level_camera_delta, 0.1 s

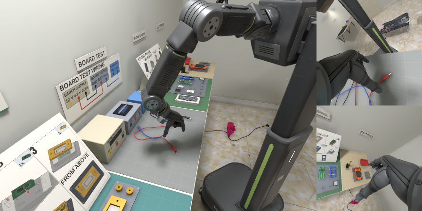R 407 77 1333, 0 100 0, -46 0 89, 81, tips 13 -10 103, 18 89 104, 3 89 105, -11 90 102, -24 88 86. L 66 492 595, 0 100 0, -92 0 -39, 53, tips 13 7 104, 12 -82 106, 5 -37 63, -8 -34 56, -18 -33 50. Base. Camera 596, 0 52 85, 100 1 0

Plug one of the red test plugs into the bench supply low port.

R500500500 L501517499499501499489t500491495i500509490m500500500r500500499l500500500 B500500500
